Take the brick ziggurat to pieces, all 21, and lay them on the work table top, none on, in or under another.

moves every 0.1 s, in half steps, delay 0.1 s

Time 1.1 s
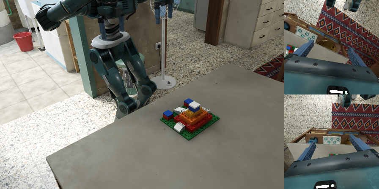C534 R463584501500600500559500581110e395562496 L524583545500600500559500581110e554539613

hold
B503499499
B510495495
B520490490
B530485485
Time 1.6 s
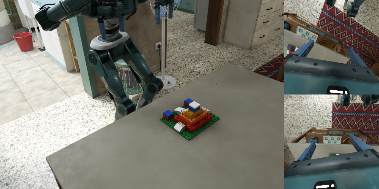C534 R463584500500600500560501580110e395562495 L524583543500600499559500581110e555539610

B540481481
B547477477
B552474475
B557472473
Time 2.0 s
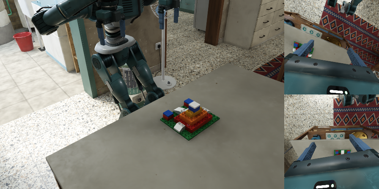C534 R465584480500600500565501576110e397562482 L528583520500600499564500577110e562539589

B559470471
B560470470
B559470471
B556472473
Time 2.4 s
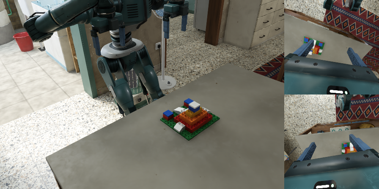C534 R465584454500600500571500570110e398562462 L532583487500600500571500571110e572539554

B552474474
B545478477
B537482482
B529486486
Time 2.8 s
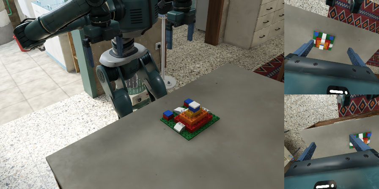C534 R464585431499600500576500565110e397562444 L533584460500600500576500565110e578539523

B520490490
B510495495
hold
hold
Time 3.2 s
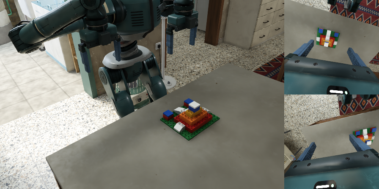C534 R463585424499600500578500563110e396562437 L533584451500600500577500563110e579539509

hold
hold
hold
E512511
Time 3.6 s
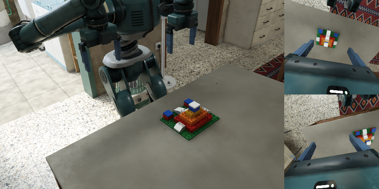C534 R463584425499600500577500563110e396562437 L533583452500600500577500563110e579539510

E537534
E562558
E574569
E562558
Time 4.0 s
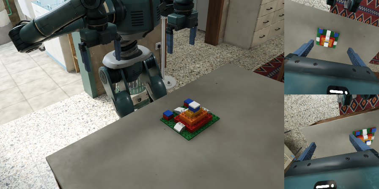C534 R463584424499600500577500563110e396562437 L533583452500600500577500563110e579539510

hold
hold
hold
hold
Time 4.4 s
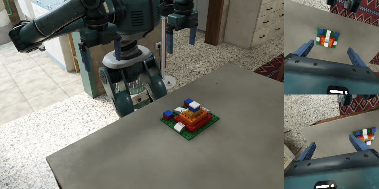C534 R463584424499600500577500563110e396562437 L533583452500600500577500563110e579539510

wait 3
R500504500 L500504500
R500518500e500518500 L500518500e500518500
R500534500e500536500 L500534500e500536500
R500546500e499544502 L500548500e500546500
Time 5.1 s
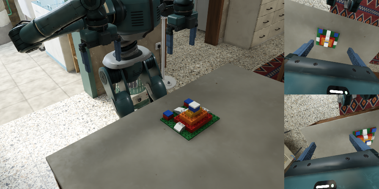C534 R463586425500600500577500563110e396564437 L533585452500600499577500563110e579541510

R500552500e496544503 L500552500e500546500
R500552500e496546503 L500550500e500548500
R500544500e501546498 L500542500e500544500
R500528500e505542496 L500530500e498536499
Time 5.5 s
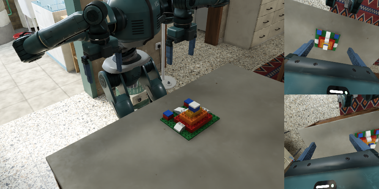C534 R463597425499600500578500563110e396573438 L533596452500600500577500563110e579551510

R500512500
R500502500
hold
hold
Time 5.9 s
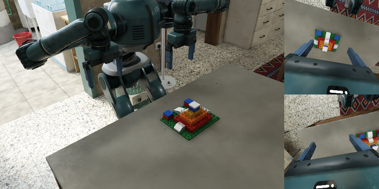C534 R463601424500600500577500563110e396579437 L533600452500600500577500563110e579555510

hold
L508510497501490512460
L516520495502480521460
L520524492504474527460
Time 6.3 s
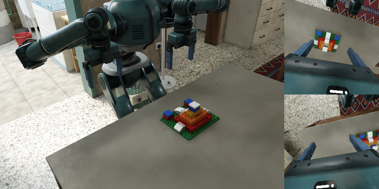C534 R463601425500600500577500563110e396578437 L533600452497600500576502565107e581556510

L516522490503474529460
L516522490502474528466
L518522491502476526500
L520522492504476527500
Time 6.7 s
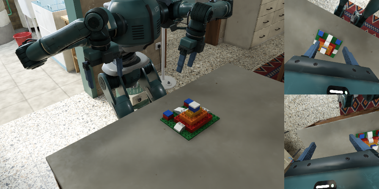C534 R463601425500600500577500563110e396578437 L537605450477597499560515579071e587564514

L520522492504474527500
L519520494502474528500
L519520494502476528500
L517522493502476526500
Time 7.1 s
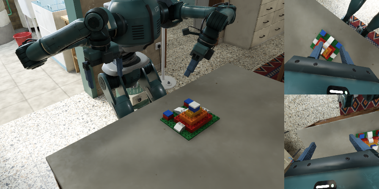C534 R463601424500600500577500563110e396578437 L541609448461592497543522588055e593573519

R507502499500500500460 L515524492504476527500
R539512502500500500460 L516522490502476528500
R577522503500500500460e568520451 L521522490502474528500
R595526504500500500460e580512449 L520522492502474526500
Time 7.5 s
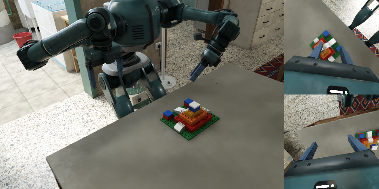C534 R464601425500600500578500563100e399580435 L544614447444582489521527594055e597581524

R596524502500500500460e581500456 L519522494504476527500
R594528505500500500468e577488463 L517522493504476527500
R596532506e574478470 L517524493502474526500
R596530506e574474475 L518526491502474528500
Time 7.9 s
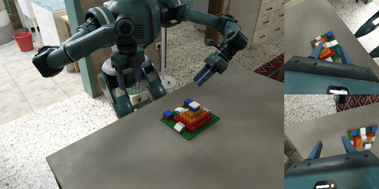C534 R486607426499600500578501563060e417580425 L549619445430568478495526596055e600589531

R595526508e576476478 L518520487502476528500e505540525
R594528505 L517524489504476527500
R594524501 L518520491504476527500
R596524502 L519516494502474526500
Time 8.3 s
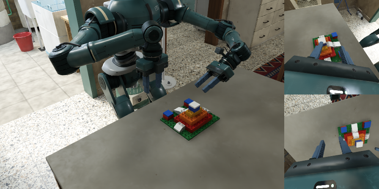C534 R507613427499600500578501563046e434577420 L553625443423554466472520594055e601598536

R593530503 L519522494502474528500
R596528502501502498500 L518522491502474528500
R598528501 L518522491502476526500
R597528503 L517520493502476526500
